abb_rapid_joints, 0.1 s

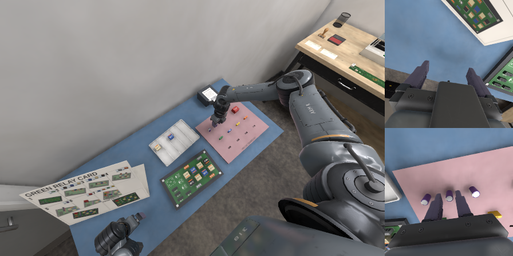R joints 70 53 -114 75 -49 -2 -68, 453 -432 906, 0 0 -100, 3 -100 0, 33. L joints -27 5 -5 124 14 -98 2, 276 250 960, 0 0 -100, 17 -99 0, 94. Torso joints 626. Base. Camera 209 -38 1738, 34 -27 -90, -61 -79 0
T_ROB_R: MoveAbsJ [70.1,52.9,-113.5,74.9,-49.0,-1.8,-67.8], vmax, fine, tool0;
T_ROB_R: g_MoveTo 32.8;
T_ROB_L: MoveAbsJ [-26.7,4.6,-4.7,124.5,14.2,-97.6,1.8], vmax, fine, tool0;
T_ROB_L: g_MoveTo 94.0;
Set_torso [626.1];
Set_base [0.0,0.0,0.0];

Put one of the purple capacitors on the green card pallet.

T_ROB_R: MoveAbsJ [69.0,52.1,-113.7,73.6,-47.8,-1.8,-68.3], vmax, fine, tool0;
Set_base [-0.1,0.1,0.0];
